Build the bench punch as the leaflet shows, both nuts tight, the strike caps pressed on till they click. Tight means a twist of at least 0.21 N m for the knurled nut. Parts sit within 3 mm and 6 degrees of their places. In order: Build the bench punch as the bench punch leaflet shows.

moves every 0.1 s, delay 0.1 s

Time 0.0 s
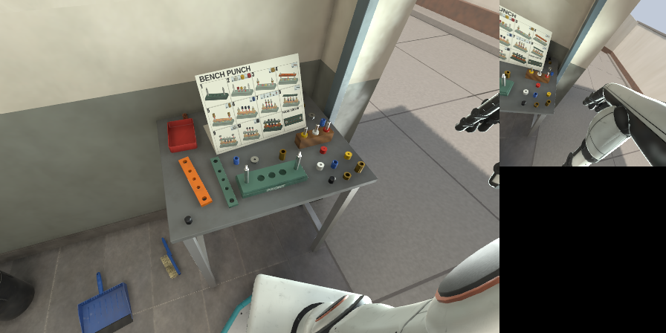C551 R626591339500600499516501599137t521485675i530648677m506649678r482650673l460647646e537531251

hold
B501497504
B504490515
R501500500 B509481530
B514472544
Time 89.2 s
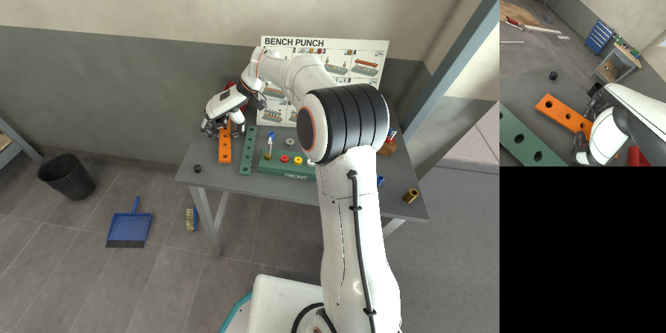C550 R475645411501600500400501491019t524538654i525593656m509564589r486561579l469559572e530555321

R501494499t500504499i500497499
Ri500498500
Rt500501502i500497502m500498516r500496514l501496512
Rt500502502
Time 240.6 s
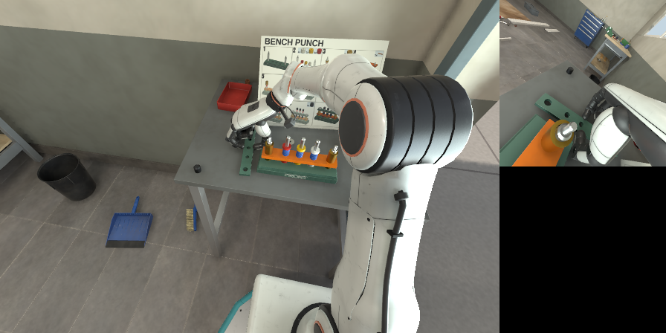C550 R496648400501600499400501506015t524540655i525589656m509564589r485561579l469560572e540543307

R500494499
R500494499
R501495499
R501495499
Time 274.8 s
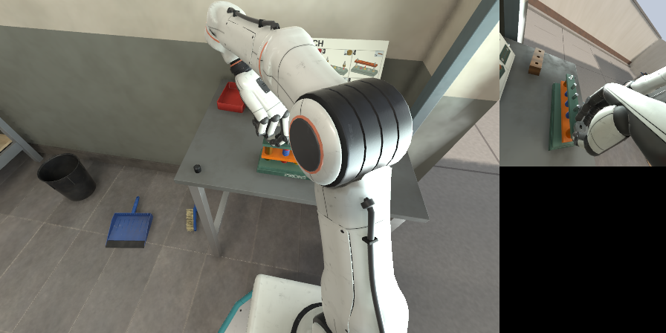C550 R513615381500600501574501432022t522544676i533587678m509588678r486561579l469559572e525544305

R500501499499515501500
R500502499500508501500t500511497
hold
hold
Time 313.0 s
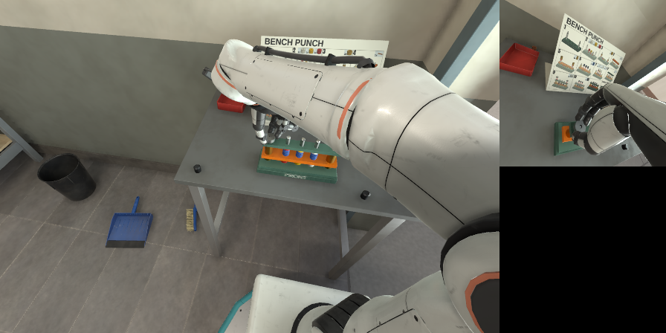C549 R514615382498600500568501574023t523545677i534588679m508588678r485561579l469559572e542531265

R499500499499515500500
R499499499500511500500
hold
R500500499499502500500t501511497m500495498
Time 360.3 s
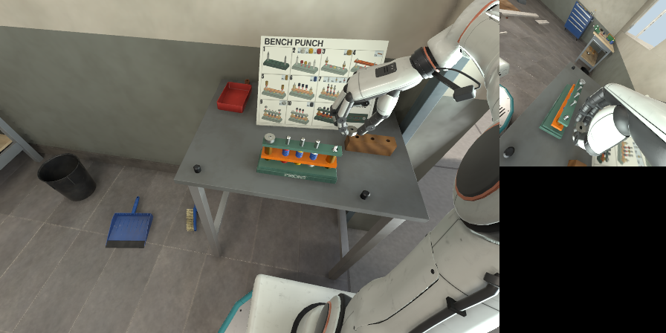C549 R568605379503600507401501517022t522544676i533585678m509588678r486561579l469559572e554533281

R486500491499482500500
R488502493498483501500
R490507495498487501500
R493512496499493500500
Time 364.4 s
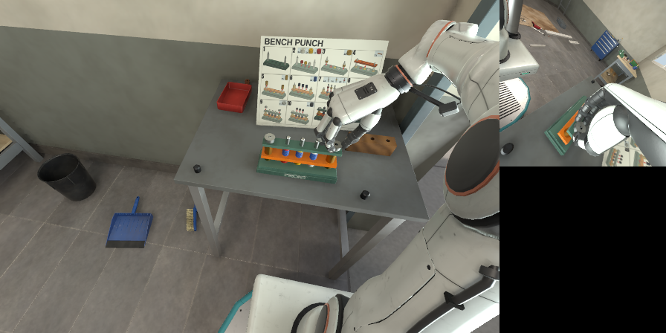C550 R559614374500599510401501488022t521544677i533585678m509588677r485561579l469559572e553533282

R499502500500520499500t503513497i500498500
R499502500500520499500
R498502500500520498500
R498501499500520498500
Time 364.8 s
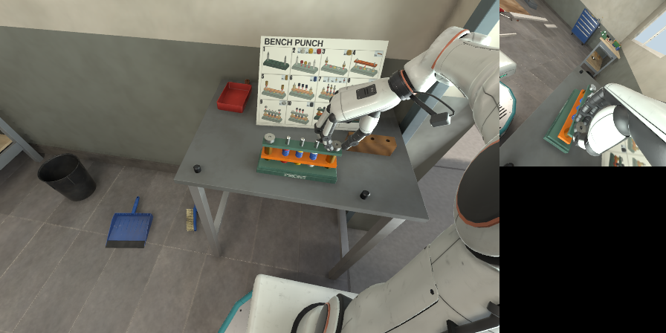C549 R559614374502600509401501516022t521544677i533585678m509589677r485561579l469559572e550532274

R498501499501519499500
R498501499501519500500
R498501499501519500500
R498501499501519500500
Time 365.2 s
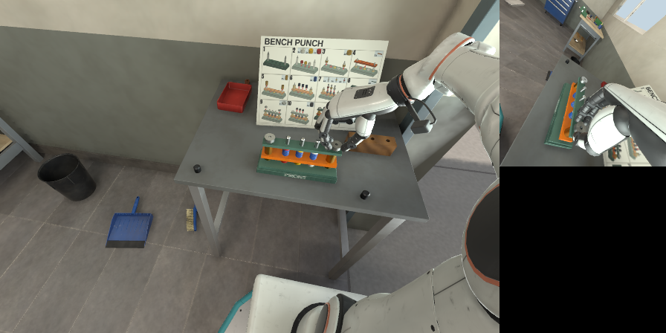C549 R559615374506600508410502544022t521544677i534585678m509588677r485561579l469559572e546531266

R499501499501519500500
R499501499500519500500
R499501500500519501500
R499501500500519501500
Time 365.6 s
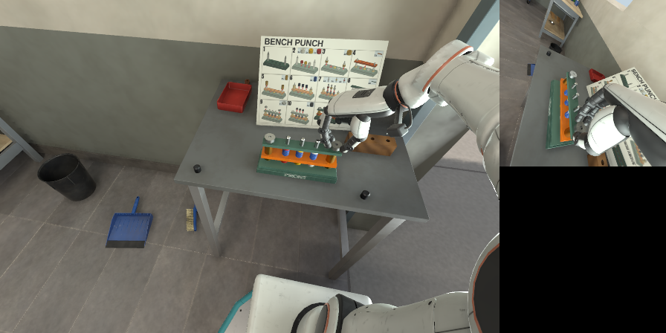C549 R559615374508600505429502570022t521544677i534585678m509589677r485561579l469559572e541531256

R499500500499519501500
R499500500499519502500
R499501500500519502500
R499501499500519502500
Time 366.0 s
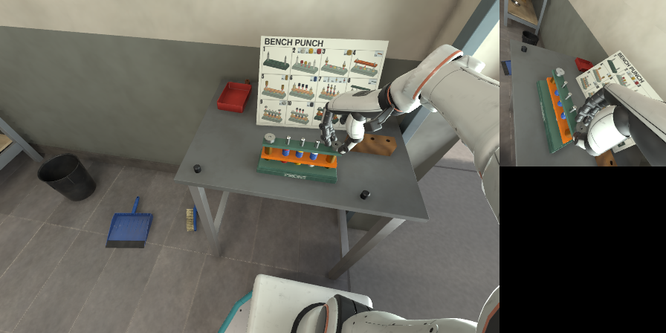C549 R559615375506600501449502586022t521544677i534585678m509589677r485561579l469559572e540531251

R500501499500519501500
R500501500500519501500
R499500499500519502500t502512497i499496499
R500501499501519502500
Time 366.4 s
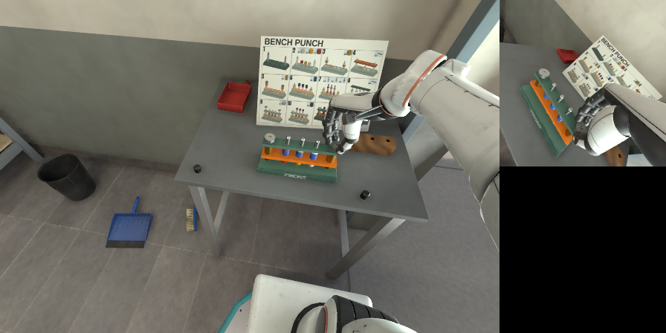C549 R560615375504600499475502597022t521544677i534585678m509589677r485561579l469559572e539532246

R500501499501519502500
R500501499500518501500
R500501500500517501500
R500501499500511501500
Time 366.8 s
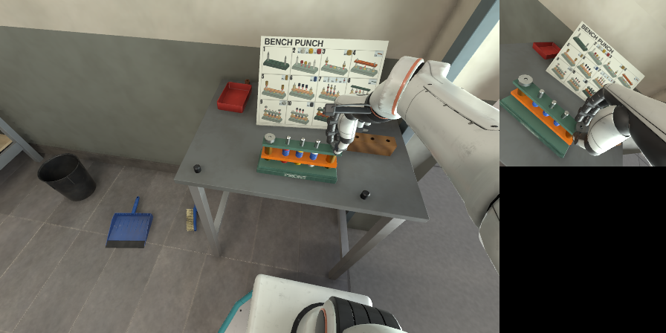C549 R560615375500600499503501600022t521545677i533585678m509589677r485561579l469559572e539533242

R500501499500504500500
hold
hold
R499501499500508500500
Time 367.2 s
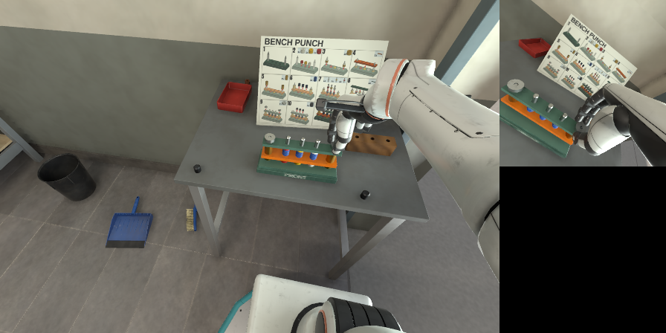C549 R560615375500600500513500599021t521544677i533585678m509589677r485561579l469559572e540533241

R498501499499516500500
R498501499499520500500
R498501500500523500500
R499501500500525500500
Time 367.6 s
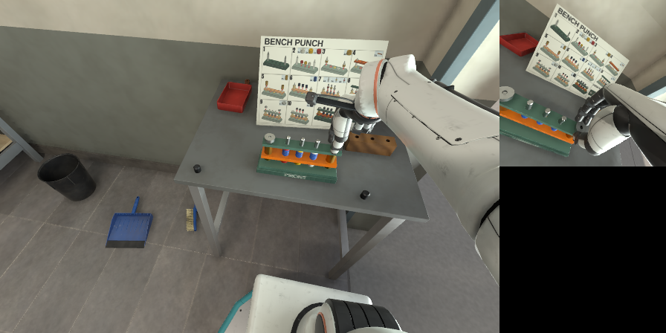C549 R560615374500600499532501595021t521545676i533585678m509590677r485561579l469559572e542533240

R499501500500526500500
R499501500499528500500
R499501500499529500500
R499501501499528500500
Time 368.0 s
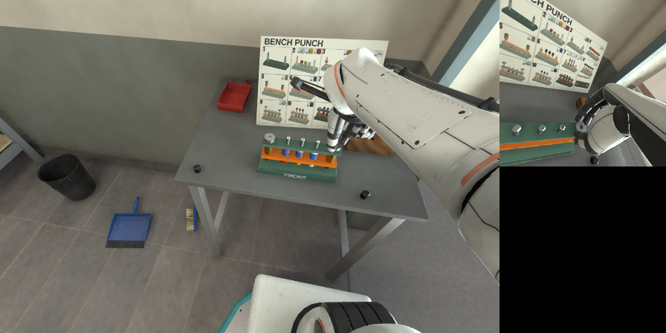C549 R560615374499600500566501575021t521545676i533585679m509590677r485561579l469559572e545532245

R499501501499528500500
R499501500499528500500
R499501500499528500500
R499501501499528500500
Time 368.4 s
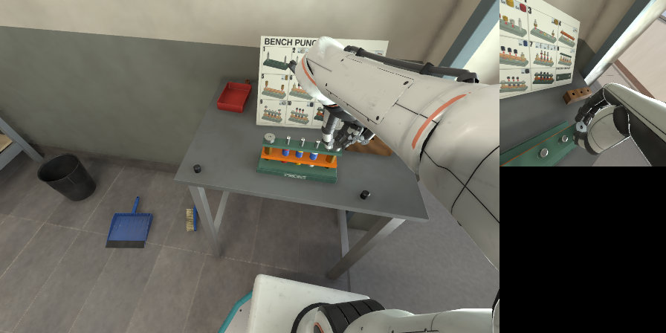C549 R560615374499600501593501536021t521545676i533586679m509590677r485561579l469559572e544530260

R499501501499528500500
R499501501499528500500
R499501501499528501500
R500501500499528501500
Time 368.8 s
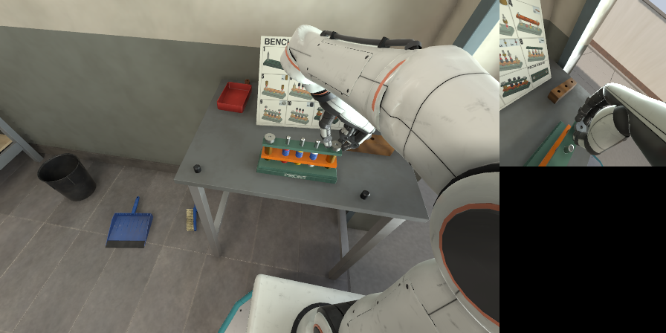C549 R560615374500600501600500500021t521545676i533586679m509590677r485561579l469559572e542531271

R500501500499528501500t502510497i499494498m499491498
R500501500499529501500
R500501500499528500500
R500501500499528500500
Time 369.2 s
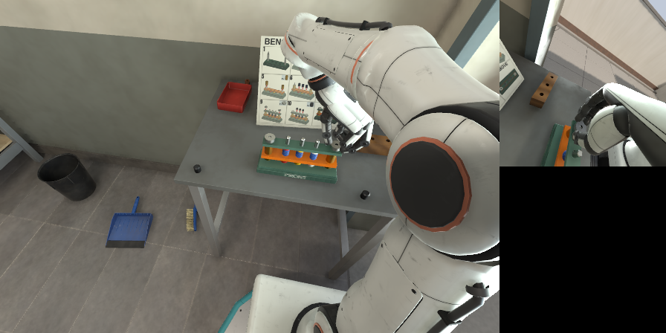C549 R560615374499600501591501458021t522545676i533586678m508590678r485561579l469559572e541533284

R499501500500528501500
R500501500500528501500
R500501500500528501500
R500501500500528501500
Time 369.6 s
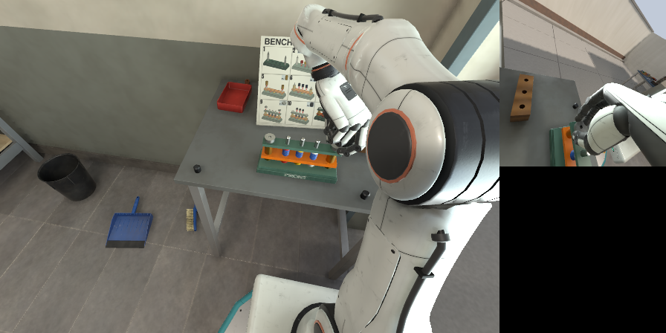C549 R560615374500600501566501425021t523545676i534586678m508589678r485561579l469559572e541537295

R500501500500528501500
R500501500500528501500
R500501499500528501500
R500501499500529501500
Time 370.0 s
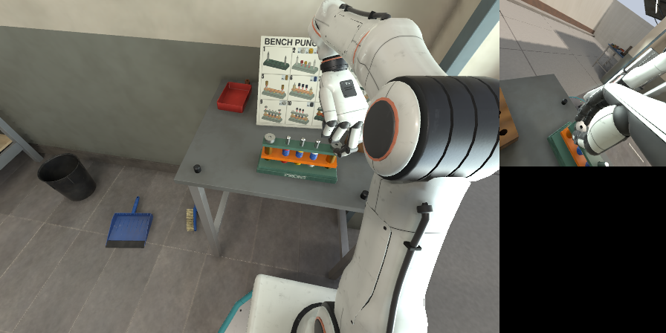C549 R560615374501600501529501404021t523546676i534586678m508589678r485561579l469559572e544541303

R500500500500529501500t499510498m500492497
R500500500501528501500
R500500499501528501500
R500500499501528501500
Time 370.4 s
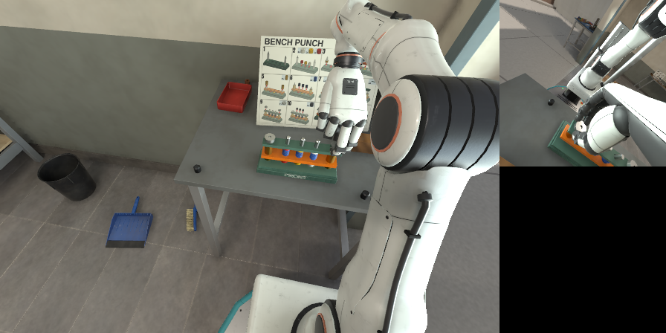C549 R559615374501600501487501401021t523545677i534586678m508589678r485561579l469559572e549543306

R500501499500528501500
R499500499500526501500
R499500499501522501500
R499500499501514501500
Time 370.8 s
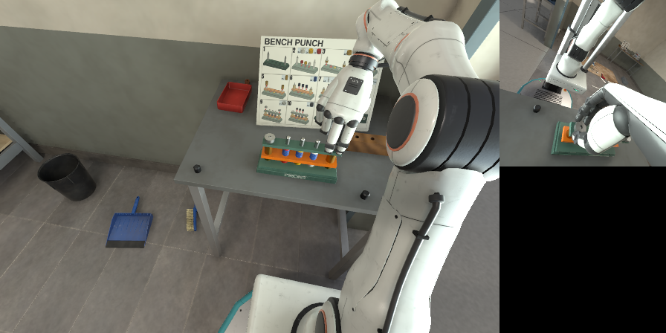C549 R559615374501600500448500415021t523545677i534586678m508589678r485561579l469559572e553542305

R499500500501506500500t498511497
hold
hold
Rt498508498i499496499m500495498
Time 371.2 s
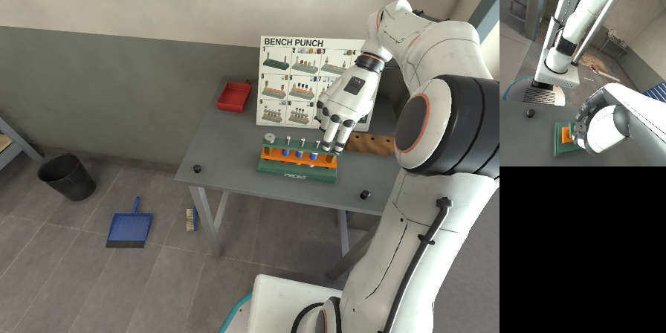C549 R559615374501600500437501422021t523545677i534585678m508589678r485561579l469559572e554541303

Rt500502500i500499500m500498500
Rt500499500i500501500m500501500
Rt500499500i500501500m500501500
R500501500t500498500i500502500m500502500
Rt500498500i500502500m500502500
Rt499495500i500507500m500505500r500499502l500499502
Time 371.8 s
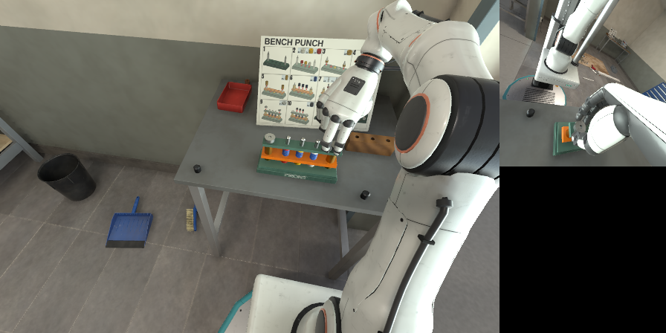C550 R559615374501600501437501422026t523542677i534588679m509591678r485561579l469559572e554541303

Rt499497500i499507499m500503500r500496505l501498505
Ri500504500m500501500r500497509l502496506
Rr500500507l501498507
Ri500499500r500499504
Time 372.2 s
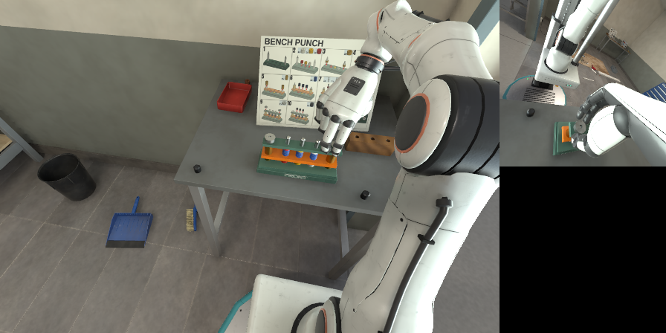C550 R559615374501600501437501422034t522539677i534595678m509594678r486558586l470556578e554541303

Rr500500503l500500505
Rr500500503l500500502
R499497499500498500500r500500503l500500503
R498495499500494500500r500500503l501500502
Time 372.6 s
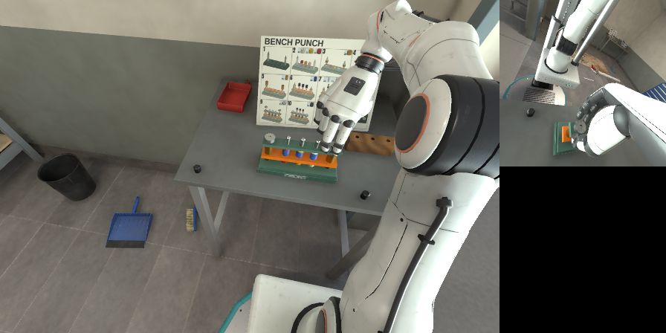C550 R559615374501600501438501422034t522539677i533594678m509594678r486558591l469556583e554541303

R498496499500489500500r500499502
R498498499500482500500r500499502
R499499500500474500500
R500499500500467500500
